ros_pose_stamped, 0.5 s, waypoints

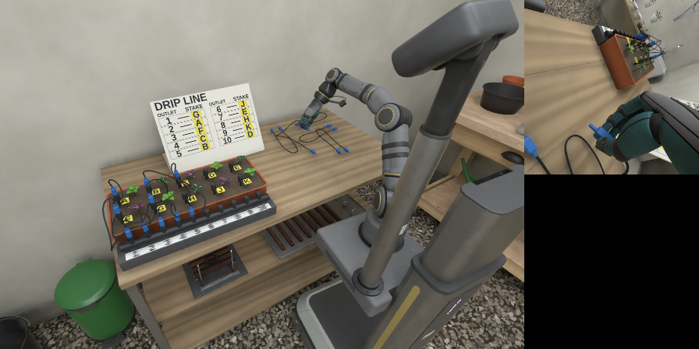R 541 31 968, 25 3 -97, -27 96 -4, 8, tips 13 29 104, 17 50 105, 4 50 105. Base. Camera -337 623 1544, 71 -31 -63, -40 -92 0
pose: {position: {x: 0.5406, y: 0.0310, z: 0.9684}, orientation: {x: -0.139, y: 0.982, z: -0.001, w: 0.128}}
gripper: {position: 0.0080}
thumb: {thumb_x: 0.0132, thumb_y: 0.0293, thumb_z: 0.1039}
index: {index_x: 0.0173, index_y: 0.0500, index_z: 0.1048}
middle: {middle_x: 0.0038, middle_y: 0.0499, middle_z: 0.1050}
base: {forward: 0.0000, left: 0.0000, turn_left: 0.000}

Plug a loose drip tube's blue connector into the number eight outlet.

pose: {position: {x: 0.5586, y: 0.0278, z: 1.0470}, orientation: {x: -0.118, y: 0.941, z: 0.016, w: 0.317}}
gripper: {position: 0.0000}
thumb: {thumb_x: 0.0148, thumb_y: 0.0440, thumb_z: 0.0984}
index: {index_x: 0.0169, index_y: 0.0409, index_z: 0.1017}
middle: {middle_x: 0.0041, middle_y: 0.0455, middle_z: 0.1030}
base: {forward: 0.0001, left: -0.0001, turn_left: 0.000}
